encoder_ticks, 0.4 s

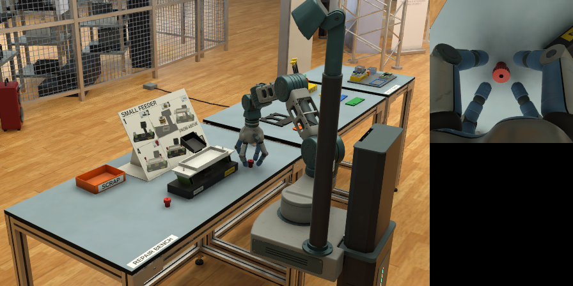R joints 89 -58 42 81 0 56 -27, 457 -407 31, 0 0 -100, 100 -8 0, 56, tips 0 -38 157, 37 0 157, 0 37 157, -37 0 157. Torso joints 591. Base. Camera -512 1510 995, 47 -79 -38, -86 -51 0
3065,1387,2531,2973,2048,2686,1744,56,0,-38,157,37,0,157,0,37,157,-37,0,157,591,0,0,2048

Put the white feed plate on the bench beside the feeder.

3064,1389,2522,2972,2048,2696,1743,61,0,-39,157,39,0,158,0,40,158,-39,0,158,591,0,0,2048
